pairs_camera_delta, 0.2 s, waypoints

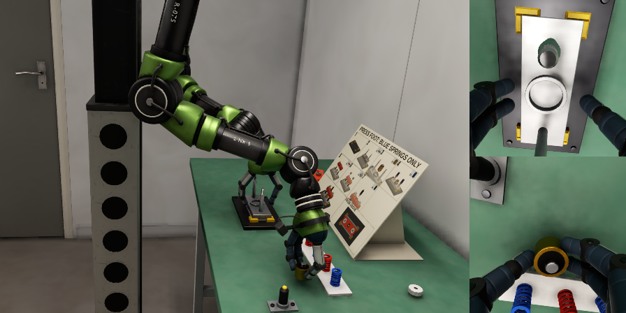R 155 254 967, -8 94 34, -46 -34 82, 25, tips 0 -20 145, 12 21 146, -12 22 146. L 73 132 1311, -10 95 30, 98 5 18, 66, tips 0 42 145, 12 -41 147, -12 -42 147. Base. Camera 1366, 7 -95 -30

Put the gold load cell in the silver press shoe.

R: position x=-7 y=-47 z=+27 rotation rx=+0.2 ry=-6.4 rz=-2.0 grip=-15 thumb thumb_x=+0 thumb_y=+14 thumb_z=-5 index index_x=+0 index_y=-11 index_z=-4 middle middle_x=+0 middle_y=-12 middle_z=-3 | L: position x=+29 y=-23 z=-2 rotation rx=+0.1 ry=-1.5 rz=-0.4 grip=-11 thumb thumb_x=+0 thumb_y=-8 thumb_z=+0 index index_x=+0 index_y=+8 index_z=+0 middle middle_x=+0 middle_y=+8 middle_z=+0 | base forward=+0 left=+0 turn_left=+0.0
